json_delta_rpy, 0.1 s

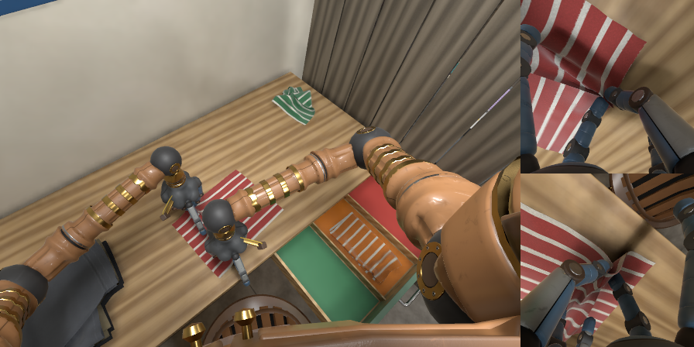R 370 14 881, 0 0 -100, -24 97 0, 1, tips 0 -9 179, 115 0 177, 0 11 180, -115 0 177. L 568 126 882, 0 0 -100, -28 96 0, 0, tips 0 8 179, 116 0 177, -1 -12 179, -115 0 177. Base. Head -15 57. Camera 104 -17 1738, 52 -14 -84, -26 -97 0

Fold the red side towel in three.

{"right": {"position": {"x": 2.3, "y": -1.0, "z": 10.9}}, "left": {"position": {"x": 3.0, "y": -1.2, "z": 10.4}, "rotation": {"roll": -0.1, "pitch": 0.1, "yaw": -0.5}}}
